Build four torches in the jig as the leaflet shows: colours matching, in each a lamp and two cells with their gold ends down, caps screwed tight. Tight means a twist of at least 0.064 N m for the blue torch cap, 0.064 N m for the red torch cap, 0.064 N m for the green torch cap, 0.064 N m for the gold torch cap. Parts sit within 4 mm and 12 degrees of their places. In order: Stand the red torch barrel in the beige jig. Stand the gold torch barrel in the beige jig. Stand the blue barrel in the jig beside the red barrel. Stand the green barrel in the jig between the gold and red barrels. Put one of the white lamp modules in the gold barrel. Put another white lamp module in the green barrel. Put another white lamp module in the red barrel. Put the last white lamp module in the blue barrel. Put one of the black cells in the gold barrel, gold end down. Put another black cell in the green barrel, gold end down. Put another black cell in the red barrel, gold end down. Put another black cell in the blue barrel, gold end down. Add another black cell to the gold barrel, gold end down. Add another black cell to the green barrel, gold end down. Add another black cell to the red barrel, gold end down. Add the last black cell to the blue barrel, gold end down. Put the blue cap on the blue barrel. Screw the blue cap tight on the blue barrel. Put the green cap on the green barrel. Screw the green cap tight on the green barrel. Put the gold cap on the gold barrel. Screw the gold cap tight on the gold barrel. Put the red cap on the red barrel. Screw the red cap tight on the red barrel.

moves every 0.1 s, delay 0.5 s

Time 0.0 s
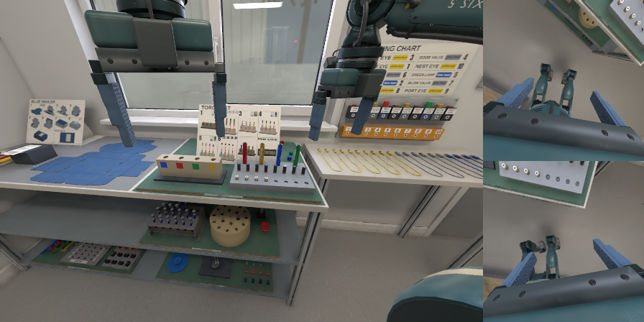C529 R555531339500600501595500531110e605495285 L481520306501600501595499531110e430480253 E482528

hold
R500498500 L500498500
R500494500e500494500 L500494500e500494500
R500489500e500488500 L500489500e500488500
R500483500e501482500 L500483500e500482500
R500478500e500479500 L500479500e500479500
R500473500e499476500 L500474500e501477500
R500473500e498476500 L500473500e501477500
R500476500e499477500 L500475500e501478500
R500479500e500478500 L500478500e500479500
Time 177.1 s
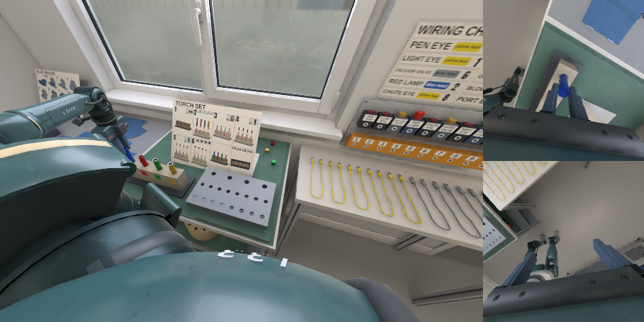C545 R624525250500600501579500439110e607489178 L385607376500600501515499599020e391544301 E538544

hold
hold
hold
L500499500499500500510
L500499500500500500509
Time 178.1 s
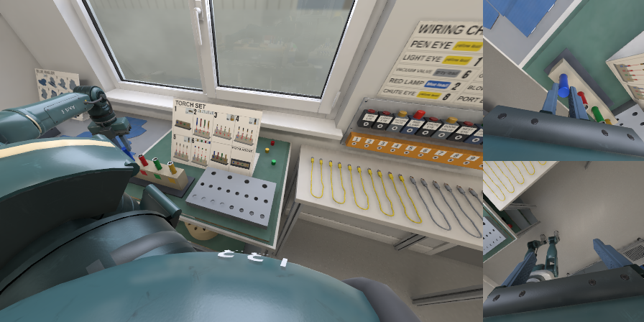C545 R624525250500600501579500439110e607489179 L385606376500600500596500528025e391544301 E538544

L500500500500449500500
L500500499500448501500e500503501
L500500500500448501500
L500500500500448500500
L499500500500448500500
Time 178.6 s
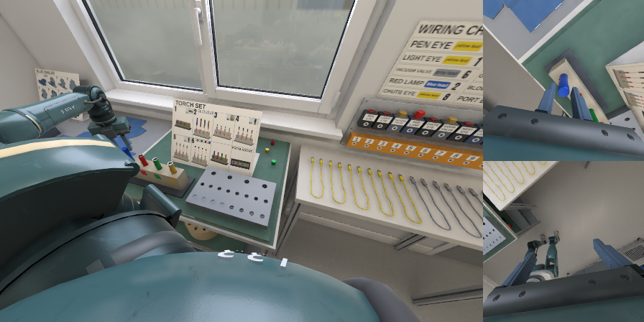C545 R624525250500600501579500439110e607489179 L385607376500600500589500547029e391544301 E538544

L500500500500448500500e500501500
L501500500500448501500
L500500500500448501500
L500500500501449501500e499500499
L500500500501448500500
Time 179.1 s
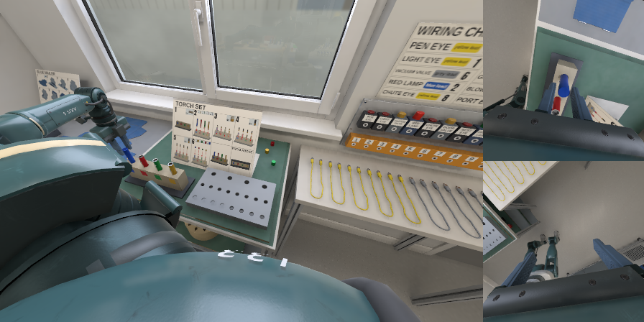C545 R624526250500600501579500439110e608490178 L385607376500600500506500600029e391545302 E538544

L500500500500448500500e500502498
L500499500500459500500
L500500500500479500500
hold
hold
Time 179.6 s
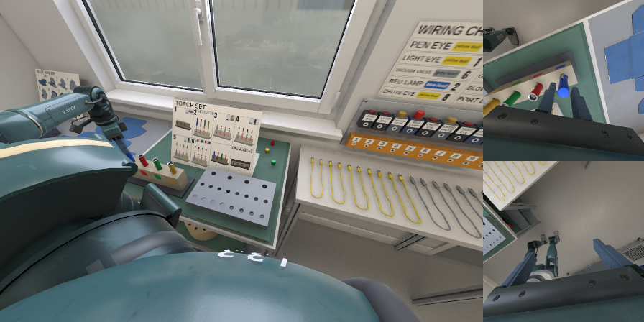C545 R624525250500600501579500439110e607489179 L385606376500600500424500565029e391544301 E538544

L500500500500501500487
hold
hold
hold
hold
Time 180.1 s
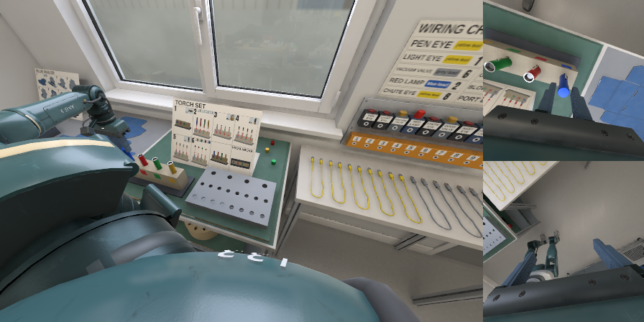C545 R624524250500600501579500439110e607489179 L385606376500600500403500523029e391544301 E538544

L500500500500500500494
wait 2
L500500500500517500500
L500500500500535500500
L500500500500543500500e500501499
L500500500500543500500
L500500500500544500500
L500500500500544500500e500500501
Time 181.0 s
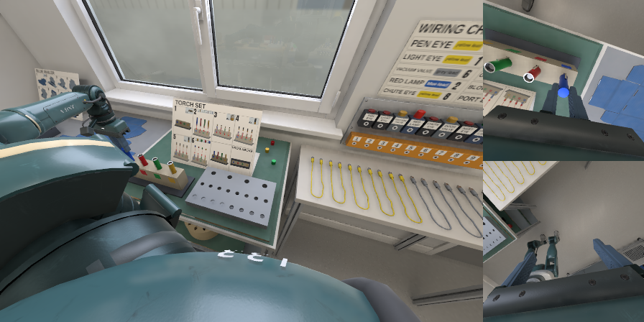C545 R624524250500600501579500439110e607489179 L385606376500600500403500525020e391544301 E538544

L500500500499543500500
L500500500499542500500
L500500500500535499500
L500500500500527499500e501503501
L500500500500522500500
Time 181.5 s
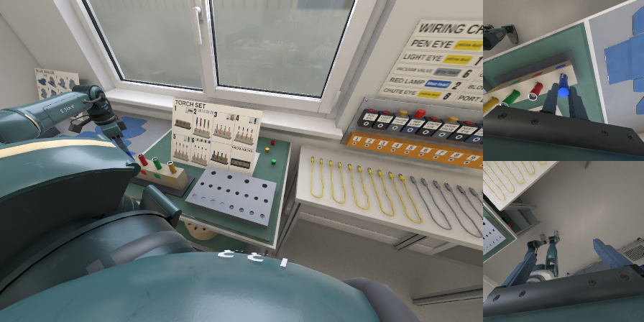C545 R624524250500600501579500439110e607489179 L385606376500600500448500586020e391544301 E538544

L500500500500521500500
L500500499499522500500
L500500499499522500500
L500500499499522500500
L500500499500521500500
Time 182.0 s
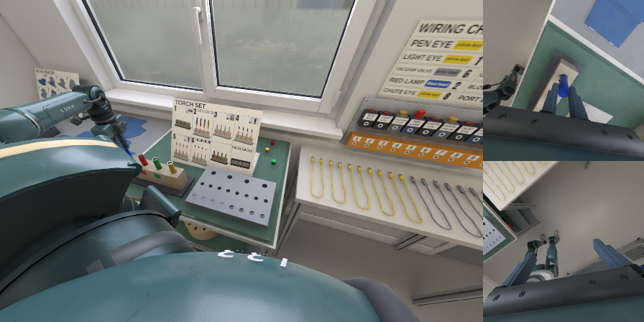C545 R624526250501600501579500439110e608489178 L385607376500600500508500600020e391545301 E538544

L500500499499516500500
L500500500500495500500
hold
hold
hold
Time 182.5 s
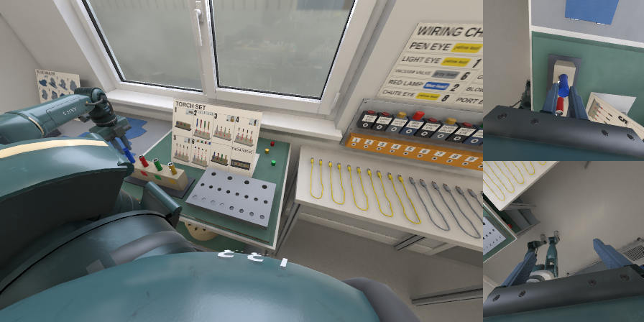C545 R624526250500600501579500439110e608490178 L385608376500600500546500589020e391545301 E538544

hold
L500500500500500500520
hold
hold
hold
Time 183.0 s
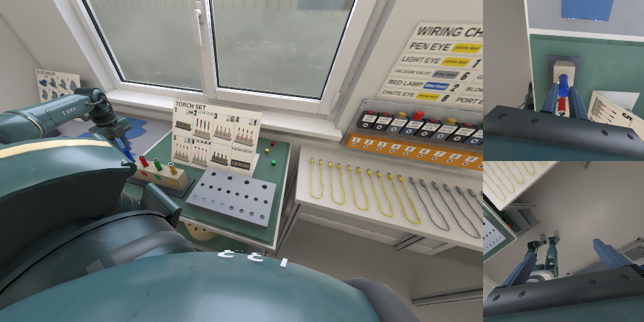C545 R624526250500600501579500439110e608490178 L385608376500600500545500589020e391545301 E538544

hold
hold
hold
hold
L500492500
L502484501
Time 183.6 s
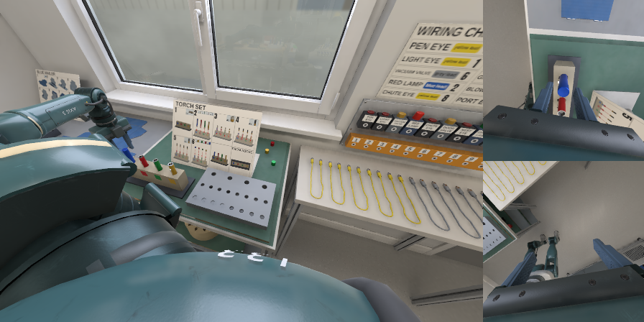C545 R624526250500600501579500439110e608490178 L385608376500600500545500589040e391545301 E538544

L510477501
L517475502
L518481502
L514489502
L508496501e501503501
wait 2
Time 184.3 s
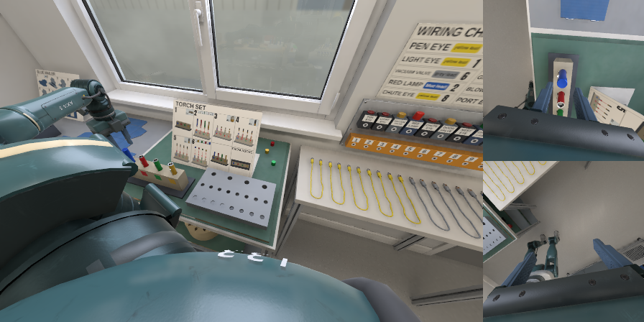C545 R624526250500600501579500439110e608490178 L389599377500600501545499589040e390544301 E538544

hold
B501499499
B503495497
B505489494
B508482490
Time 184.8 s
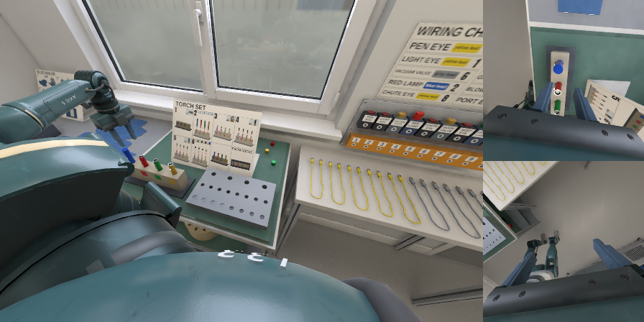C545 R624526250500600501579500439110e608490178 L393596377500600500545500589040e391544302 E538544

B510476487
B513472485
B515469483
B516466481
B516463480
B516462479
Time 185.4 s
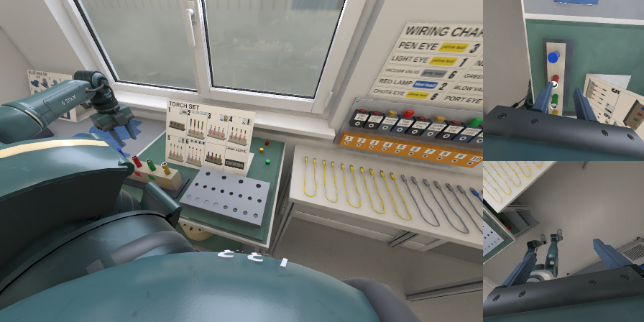C545 R624526250501600501579500439110e607490179 L393597377500600500545500589040e389544301 E538544

B517463479
B516465480
B515467482
B514470484
B512474486
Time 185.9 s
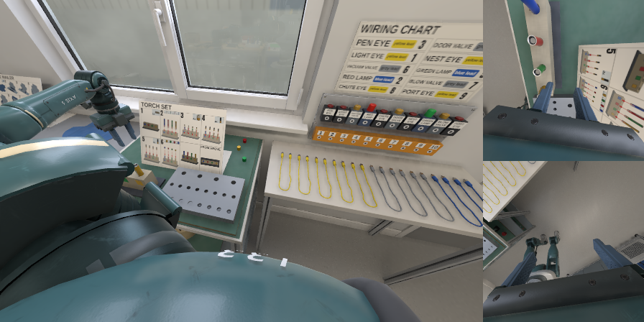C545 R624526250500600501579500439110e606490180 L393596377500600500545500589040e388544301 E538544

B509480488
B507485492
B504491495
hold
hold
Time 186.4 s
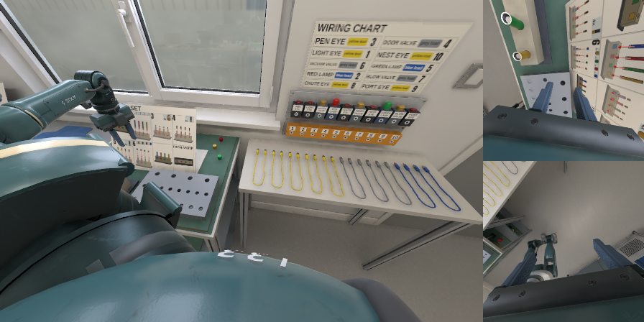C544 R624526250500600501579500439110e606490179 L392596377500600500545500589040e389544302 E538544

hold
hold
hold
hold
hold
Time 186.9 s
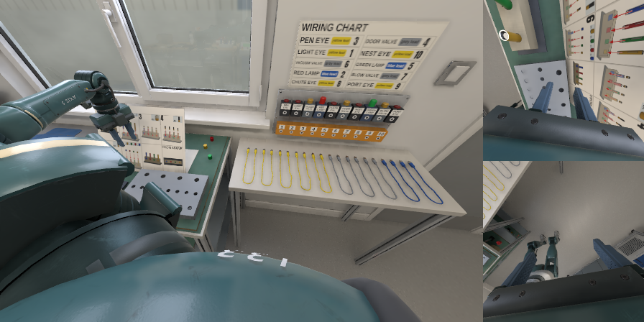C544 R624526250500600501579500439110e607490178 L392596377500600500545500589040e391544302 E538544

L504498498496487496504
L510496495493474492500
L517495493493468490500
L522496492494467490500
L527497490495467491500e496505490
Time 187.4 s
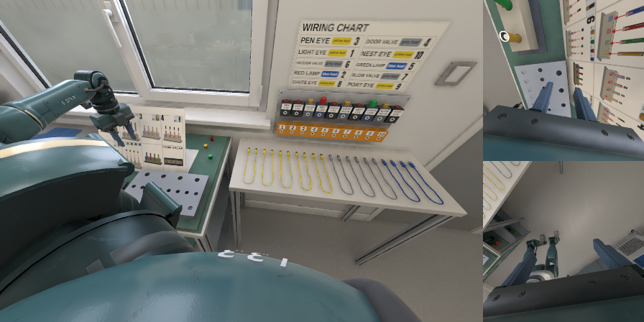C545 R624526250500600501579500439110e608490178 L393596377500600500545500589040e391544302 E538544

L531498490496467491500e495508487
L533499490498467492500e493509481
L534500492500467492500e493508481
L533501494501467493500e493507479
L533500496502467494500e494507479
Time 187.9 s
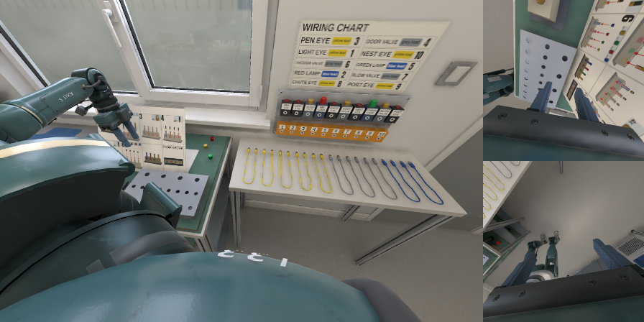C545 R624526250500600501579500439110e608490178 L402594374518598495494507600044e391544301 E538544

L532501499503467496500e496506484
L531502502504467498500e497504487
L530502505505467499500e498499493
L529503508506467501500e500497501
L527503513507468503500e502495511
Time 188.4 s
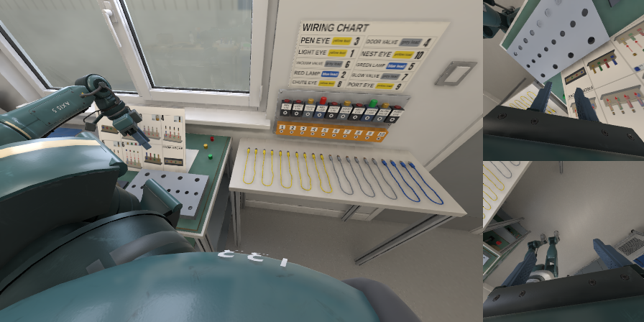C545 R624526250500600501579500439110e608490178 L419594370530595510440511579044e387548291 E538544

L525503517508469504500e506493522
L522503519509469506500e510493531
L520503522509469508500
L517503524509469510500
L515503525509470512500
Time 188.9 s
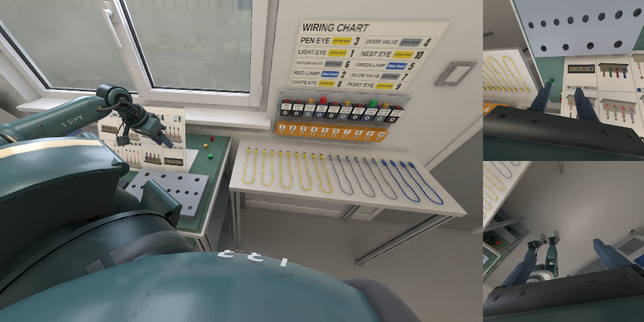C544 R624526250501600501579500439110e608490178 L434596374517593534406505533044e387548290 E538544

L512502525509471514500
L510503525508472516500
L510503526507472518500
L510503525507473519500
L511503522506475521500
